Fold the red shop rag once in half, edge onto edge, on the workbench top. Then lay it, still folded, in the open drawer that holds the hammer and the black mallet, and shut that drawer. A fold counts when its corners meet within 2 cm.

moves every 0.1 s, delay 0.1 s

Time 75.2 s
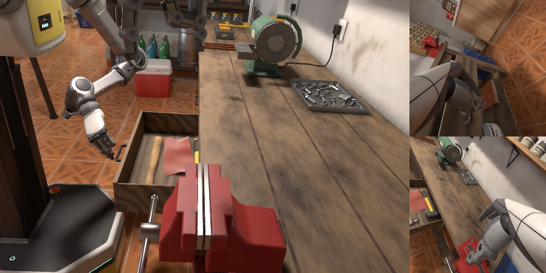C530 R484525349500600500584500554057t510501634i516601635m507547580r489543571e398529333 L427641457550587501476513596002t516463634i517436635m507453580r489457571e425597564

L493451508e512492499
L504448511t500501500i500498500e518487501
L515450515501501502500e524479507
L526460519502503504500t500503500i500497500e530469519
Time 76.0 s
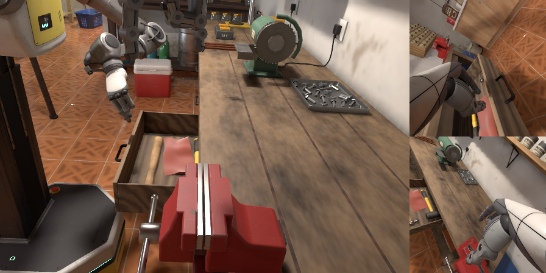C530 R484525349500600500584500554057t510501634i516601635m507547580r489543571e398529333 L447614470536593500487505599010t515468634i516431635m507453580r489457571e446569581

L551503526502509512500t499505500i500495500e520436529
L548509524501508510500t500502500i500498500
L541516521500504506500t499505500i500495500
L534525518t500502500i500498500
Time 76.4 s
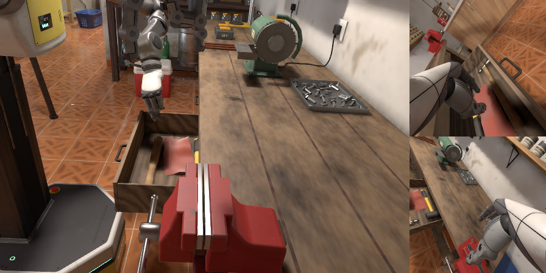C530 R484525349500600500584500554057t510501634i516601635m507547580r489543571e398529333 L467619479523597500498500600016t515472634i517427635m507453580r489457571e453548590

L528532516t499505500i499495500
L521529513t499505500i499495500
L510516507
Li500498500
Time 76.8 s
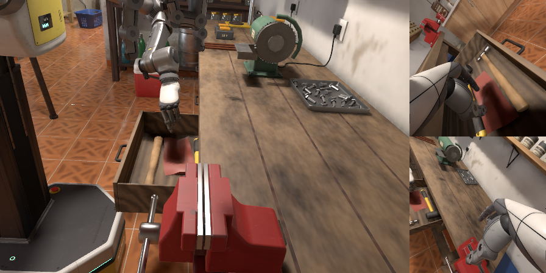C530 R484525349500600500584500554057t510501634i516601635m507547580r489543571e398529333 L477630483522598500497501600025t514478634i516421635m507453580r489457571e451550590

hold
hold
L509509500504499500500
L519519500508498500500t500499500i500501500
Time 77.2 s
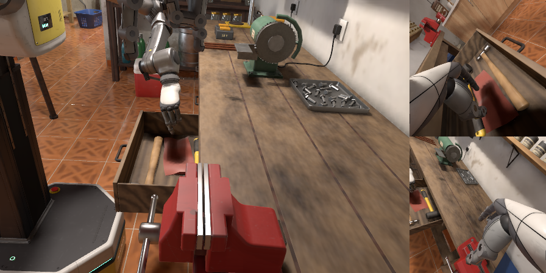C530 R484525349500600500584500554057t510501634i516601635m507547580r489543571e398529333 L477630483522597501497500600025t514478634i516420635m507453580r489457571e451550590

L521523498509498501500
L518523498508498501500
L511518499505499500500
L505514501
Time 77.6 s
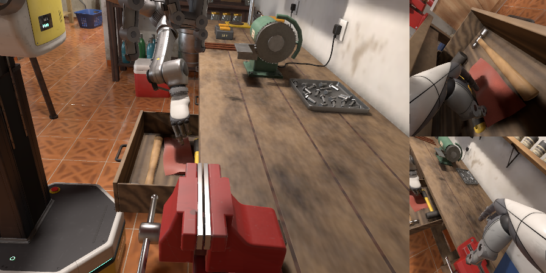C530 R484525349500600500584500554057t510501634i516601635m507547580r489543571e398529333 L486641483521597514495487599024t514478634i516421635m507453580r489457571e457550580

L501512502
L499512501t500501500
L499512500
L500511501498501499500t500502500i500498500
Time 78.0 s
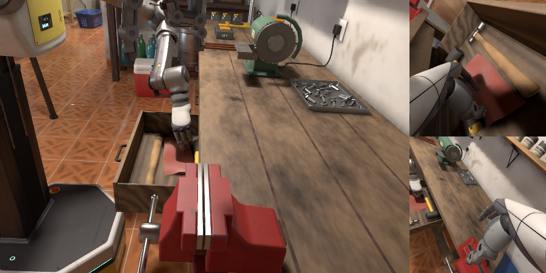C530 R484525349500600500584500554057t510501634i516601635m507547580r489543571e398529333 L486647483522597514494487599025t514478634i516421635m507453580r489457571e456555577

L500507503495501499500
L499504505493501499500
L499503506491502499500t500503500i500496500
L500503506491502500500t500501500
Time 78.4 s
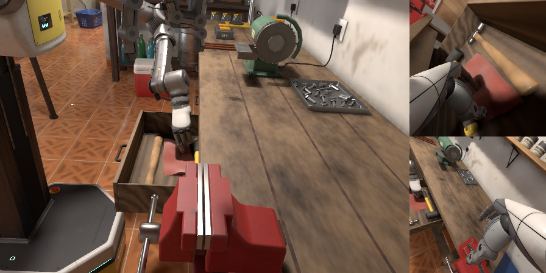C530 R484525349500600500584500554057t510501634i516601635m507547580r489543571e398529333 L487649483523597504497497600027t514480634i516419635m507453580r489457571e452558581

L500503506494501500500t499504500i500493501
L499502506497501500500t499505500i500492501
Lt499506500i500492500
L499500502t499506500i501494500
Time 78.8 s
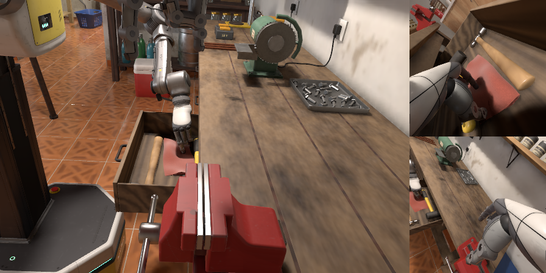C530 R484525349500600500584500554057t510501634i516601635m507547580r489543571e398529333 L487649485522597498498503600033t513482634i516414636m507453580r489457571e451559584

L498493501i501495500
L497485501i501498500
L495478500t500501500i500502500
L490475498501500500500t500499500i499501500
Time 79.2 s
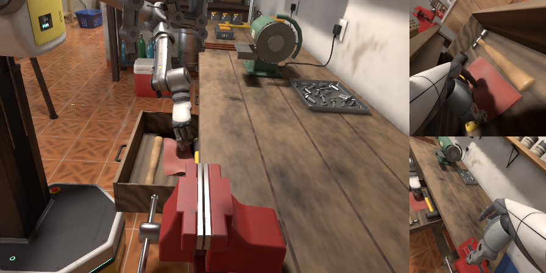C530 R484525349500600500584500554057t510501634i516601635m507547580r489543571e398529333 L486644485522597498498503600040t512488634i517410636m507453580r489457571e451555586

L484471496t500497500i499504500
L478469494501499500500i500505500e502488506
L475469494
L477471495501500500500t500499500i500504500
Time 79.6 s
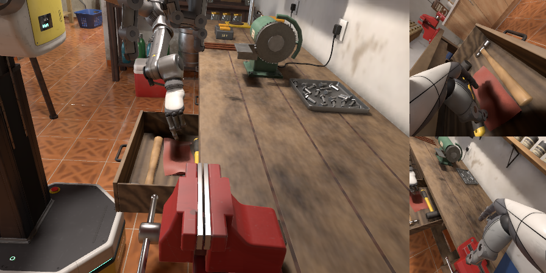C530 R484525349500600500584500554057t510501634i516601635m507547580r489543571e398529333 L478631483523597500497501600035t513485634i516415636m507453580r489457571e451551590

L485481497t500499500
Lt500498500
Lt500497500
Lt500499500i500503500
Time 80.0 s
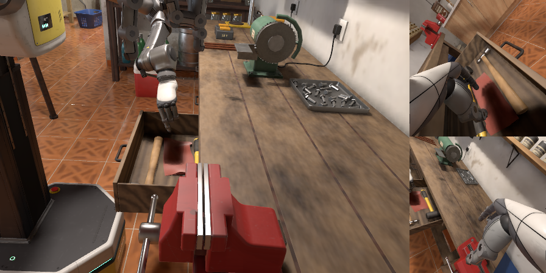C530 R484525349500600500584500554057t510501634i516601635m507547580r489543571e398529333 L474627482523597500497500600032t513484634i516417636m507453580r489457571e451549590

L496497499i500500499
L483483494t500499500i500499500
L469470488i500502500
L461471483500498497500t501496500
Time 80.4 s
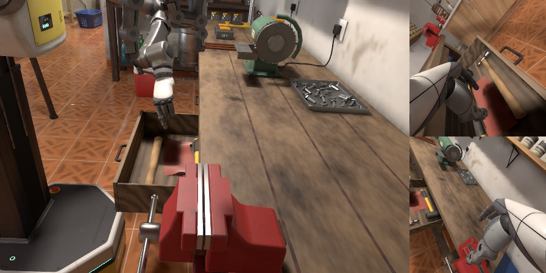C530 R484525349500600500584500554057t510501634i516601635m507547580r489543571e398529333 L467620480523597500498501600030t513482634i516418635m507453580r489457571e452549590

L457479480499496495500t500495500i500504500r500500499
L456489479498493492500t500499500i500501500r501500500
L455498479498492490500t500498500i500504500r500500501
L454501479497492489500t501495500i500505500r500500501e480555467
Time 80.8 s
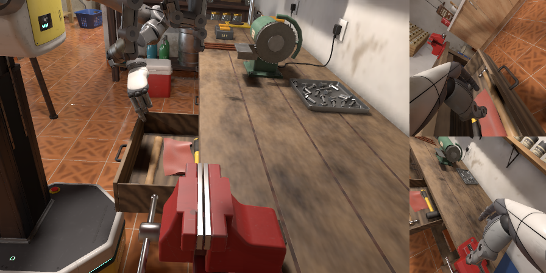C530 R484525349500600500584500554057t510501634i516601635m507547580r489543571e398529333 L451615473531595500490503599026t514479634i516421635m507453580r490457571e449560586

L453501478497491489500t501491500i500506500e478554462
L456505479497491489500t502490500i500507500e475551458
L461511480498492489500t502489500i501509500e472546460
L469522483499495492500t501496500i500505500e473535470
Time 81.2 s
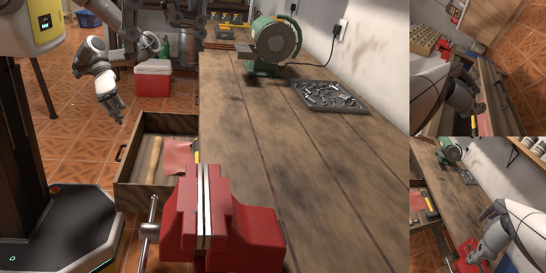C530 R484525349500600500584500554057t510501634i516601635m507547580r489543571e398529333 L433616464546589500478511597012t515469634i516429636m507453580r489457572e438583572

L476532485499497496500t500497500i500505500e477524482
L485539489500499499500t500498499i500503499r500500499
L492542492t500492498i501509498m500500498r500500498
L496544494t500498500i500501500m499500500r500500499e488509500
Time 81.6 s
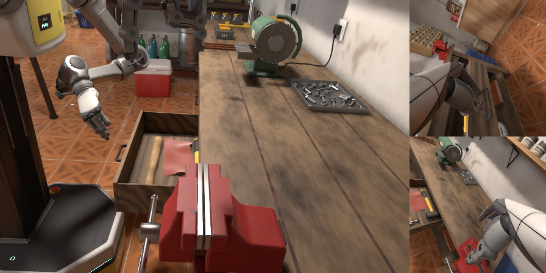C530 R484525349500600500584500554057t510501634i516601635m507547580r489543571e398529333 L424632458550586501475513596001t516462633i517437635m507453579r489457571e425597563

L500541495t500498499i501503499e492506500
L508529498t499503501i499497501m500500501r500500501e499501501
L515515500t500499500i500501500e505496503
L512506501t500493498i501506498m500500498r500500498e506495502
